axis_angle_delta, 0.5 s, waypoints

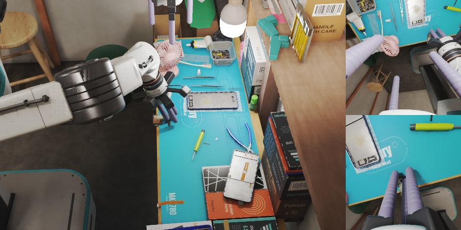R 586 103 26, 34 -2 -94, 42 -89 17, 21. L 593 267 246, 0 0 -100, 0 -100 0, 116. Camera 566 -740 980, 2 66 -75, 100 -4 -1

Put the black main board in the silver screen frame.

right position: -3.8 0.6 0.3; rotation: -0.03 -0.77 0.64 5.6; gripper: 7.4
left position: 0.0 0.0 0.0; rotation: 0.41 -0.91 -0.02 0.1
